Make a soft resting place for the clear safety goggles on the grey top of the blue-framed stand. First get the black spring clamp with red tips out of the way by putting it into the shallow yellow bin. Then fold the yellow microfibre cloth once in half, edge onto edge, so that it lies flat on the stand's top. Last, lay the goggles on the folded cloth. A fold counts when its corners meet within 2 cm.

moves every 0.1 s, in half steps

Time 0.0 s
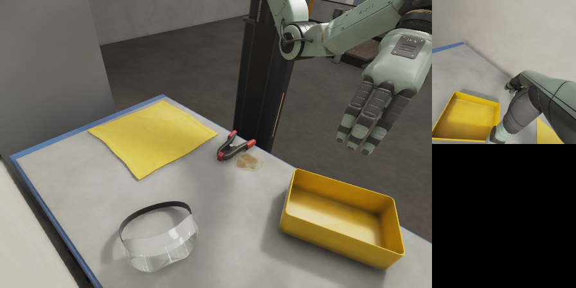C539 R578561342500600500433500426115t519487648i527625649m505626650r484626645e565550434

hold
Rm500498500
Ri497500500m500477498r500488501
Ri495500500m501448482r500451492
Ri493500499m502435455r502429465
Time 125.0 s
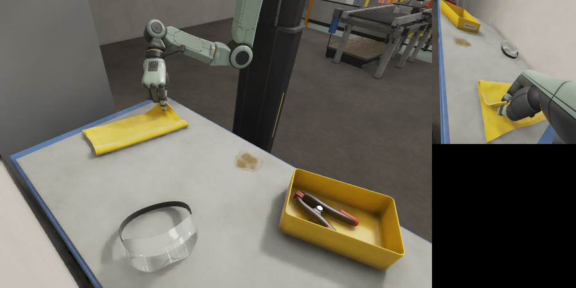C539 R456615449508599494497494400000t518548650i522566651m508554576r487551567e528583502

R498464489489502500500
R499464487487500499500
R499462487485500499500
R499462487485502499500
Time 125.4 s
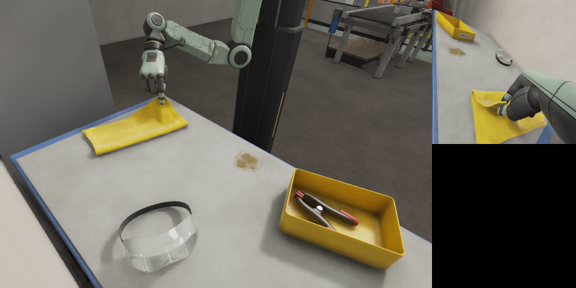C539 R456608446508599485496486401000t518548650i522566651m508554576r487551567e527583502

R496464488487502499500
R495466492487502501500
R495468496489500500500
R496472499492500499500
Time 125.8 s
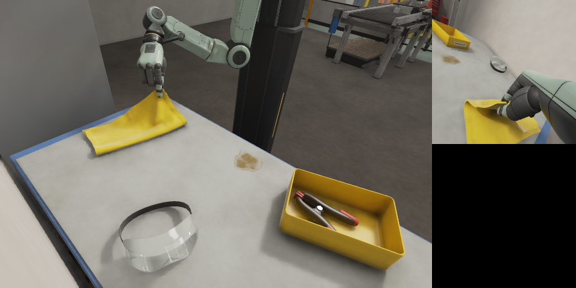C539 R455599444508597475495476403000t519547650i522566651m508554576r487551567e526583502

R496482500
hold
hold
hold
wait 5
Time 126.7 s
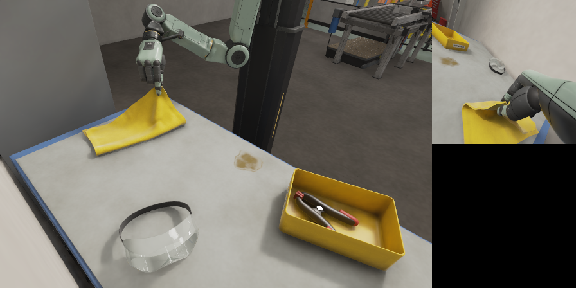C539 R455598444508596474495475403000t519547650i522566651m508554576r487551567e525583502

R499502502497500501500
R498510512496500500500
R495520524494502500500
R495528530491502501500
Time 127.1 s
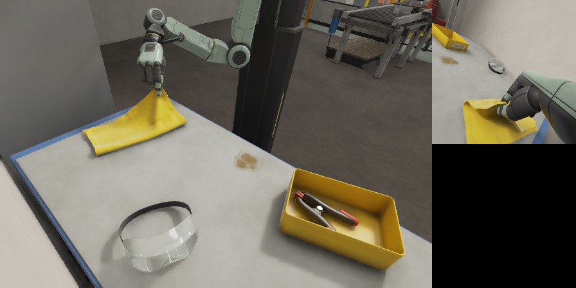C539 R454600446508595471494472404000t519547650i522566651m508554576r487551567e527583503

R496532533491500501500
R497534531491500501500
R498536527491500501500
R501538526491500501500
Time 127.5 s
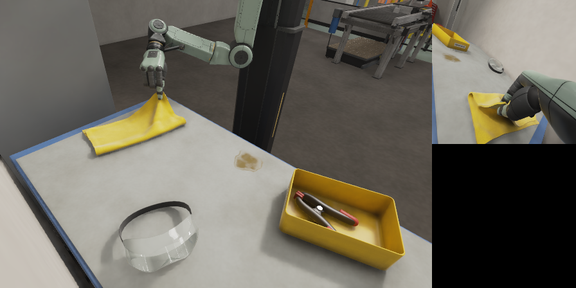C539 R453609453507593463494463407000t519547650i522566651m508554576r487551567e530583503

R502538522494502500500
R503540520496502500500
R504540519496500500500
R505538515496500500500
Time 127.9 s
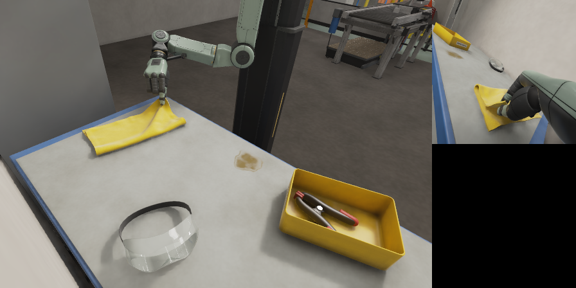C539 R454618458506591458494459409000t519547650i522566651m508554576r487551567e532583504

R505532510
R502518505500500500500
R501506503500500500500
hold
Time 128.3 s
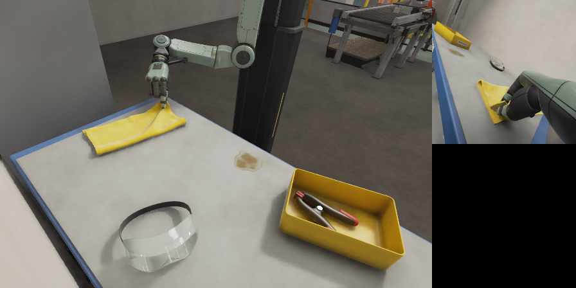C539 R455621459506590457493458410000t519547650i522566651m508554576r487551567e533584504

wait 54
Rt502518494i503481494m500500501r500500501
Rt502507497i502492497m500499505r500499505
Rt501494499i499508500m500498509r500496508
Rt501489499i499512499m500499508r500497509
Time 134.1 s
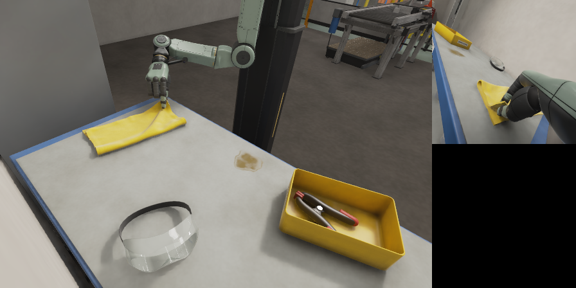C539 R455621459506590458493458410000t519546649i522567651m508553580r487550571e533584504

Rt501487499i498512498m500500507r500498508
Rt500491500i499507499m500500503r500501505
Rt500497500i500502500m500500503r500501503
Rm500500502
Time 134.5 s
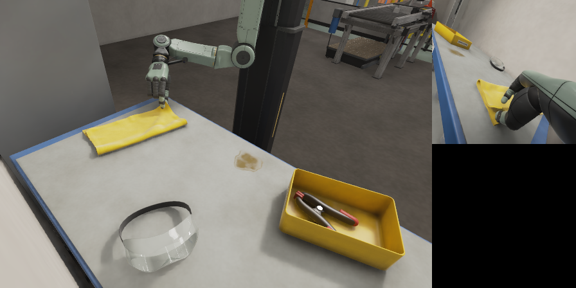C539 R455621459506590458493458410011t520535648i521578650m508553587r487548579e533584504

R499494502t500497500i499503500m500500502
R500480511t500495500i499505500m500500502
R500468517t500497500i499502500
R500462517t500496500i499504500
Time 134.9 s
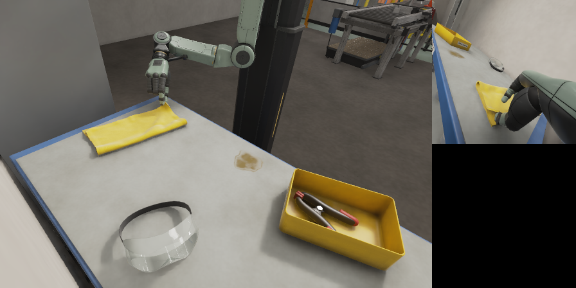C539 R455617461506590458493458410017t519531649i520581650m508553589r487549580e533583504

R502460518t500494500i499506500
R502458518t500492500i499507500
R491466507501508498500t500494500
R474484484504524495500
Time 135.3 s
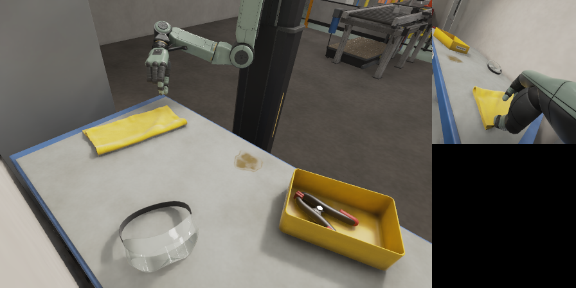C539 R455609464506590458493458410025t519525649i519587650m508553590r487549580e532583504

R457496462507538494500i500501500
R444500449511550493500
R438502444511556493500
R435502446511556493500
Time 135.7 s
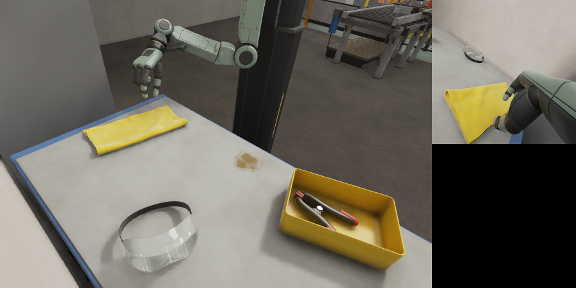C539 R442608454497593465458467416028t519523649i519588650m508553590r487549580e536583504

R437500446510556495500
R442500450510552497500
R446500452508548497500
R447500454506548496500
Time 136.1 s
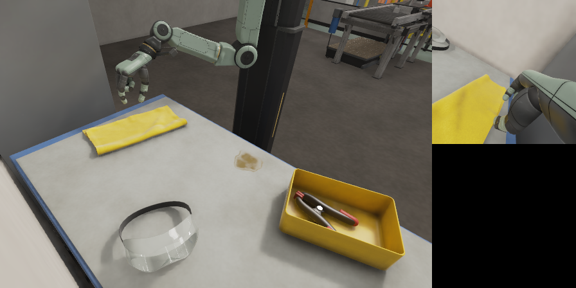C539 R430609445492596474430475433028t519523649i519588650m508553590r487549580e533583503

R445500453505548493500
R445500453503548493500
R444500451501548492500
R442500450502550490500
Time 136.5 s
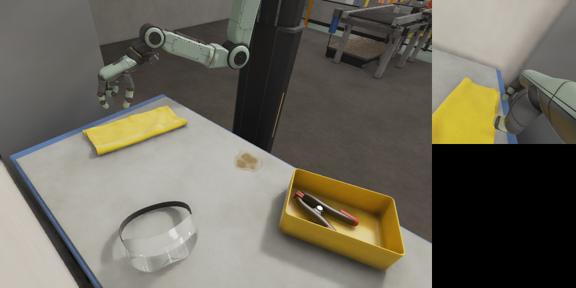C539 R416609434490598480407484466028t519523649i519588650m508553590r487549580e522583497

R440502450502552488500
R438502449502556488500
R441502452502558488500
R451502460502556488500
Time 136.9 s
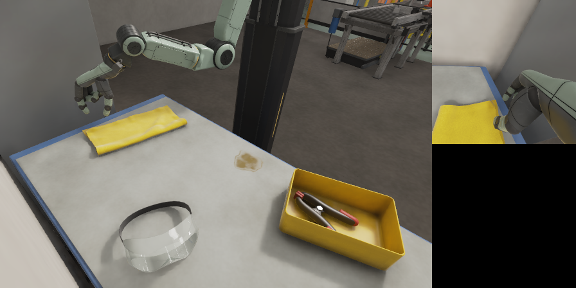C539 R405609424493599485400493502028t519523649i519588650m508553590r487549580e505577483

R459510467503542493500
R466520472501520496500
R477520481
R490510492
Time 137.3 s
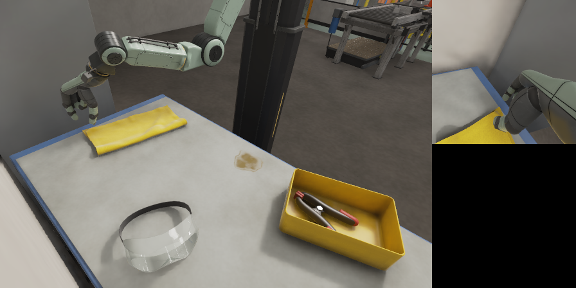C539 R396613417495599487404499527028t519523649i519588650m508553590r487549580e496571473

hold
hold
R502522501501500503500
R502544501
